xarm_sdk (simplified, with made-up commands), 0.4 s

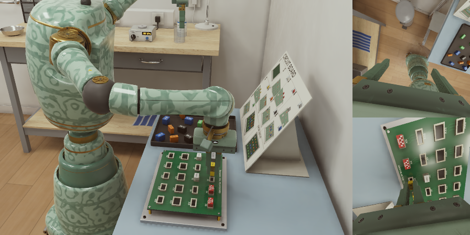R 533 -495 71, 0 1 -100, -100 9 0, 11. L 428 211 317, 0 0 -100, 0 -100 0, 110. Base. Camera 461 -1264 654, -3 88 -48, 100 4 0
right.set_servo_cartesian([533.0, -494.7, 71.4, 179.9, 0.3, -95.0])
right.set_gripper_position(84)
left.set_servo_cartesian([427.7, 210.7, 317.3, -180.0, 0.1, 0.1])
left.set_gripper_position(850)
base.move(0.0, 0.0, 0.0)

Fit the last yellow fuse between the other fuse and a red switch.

right.set_servo_cartesian([533.5, -496.9, 62.9, 180.4, 0.2, -94.9])
right.set_gripper_position(0)
left.set_servo_cartesian([427.5, 210.7, 317.4, -180.0, 0.0, 0.1])
base.move(0.0, 0.2, 0.0)
